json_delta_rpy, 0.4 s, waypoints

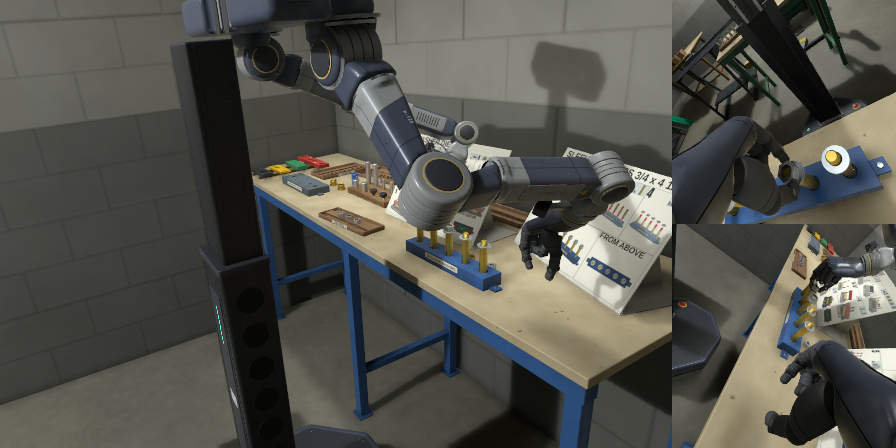R 376 -406 143, 0 0 -100, 14 99 0, 23, tips 16 20 124, 15 73 125, 7 43 74, -10 41 66, -22 39 60. L 439 -7 121, 0 0 -100, 98 17 0, 13, tips 15 -27 124, 15 -66 125, 6 -45 63, -10 -43 56, -22 -42 51. Base. Camera -357 -979 595, 43 83 -35, 87 -48 -8

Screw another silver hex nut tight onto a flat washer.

{"right": {"position": {"x": 0.0, "y": -0.1, "z": -0.2}, "thumb": {"thumb_x": 0.1, "thumb_y": 0.0, "thumb_z": 0.0}, "index": {"index_x": 0.2, "index_y": -0.1, "index_z": 0.0}, "middle": {"middle_x": 0.0, "middle_y": 0.1, "middle_z": 0.2}, "ring": {"ring_x": 0.0, "ring_y": 0.1, "ring_z": 0.0}, "little": {"little_x": 0.2, "little_y": 0.0, "little_z": 0.1}}, "left": {"position": {"x": -0.5, "y": -0.5, "z": 0.3}, "rotation": {"roll": 0.2, "pitch": 0.1, "yaw": 0.0}, "grip": 0.27, "thumb": {"thumb_x": 0.0, "thumb_y": 9.0, "thumb_z": 0.0}, "index": {"index_x": 0.0, "index_y": -9.0, "index_z": 0.0}, "middle": {"middle_x": 0.0, "middle_y": 2.0, "middle_z": 8.4}, "ring": {"ring_x": 0.0, "ring_y": 1.3, "ring_z": 4.4}, "little": {"little_x": -0.1, "little_y": 1.2, "little_z": 4.2}}, "base": {"forward": 0.0, "left": 0.1, "turn_left": 0.0}}
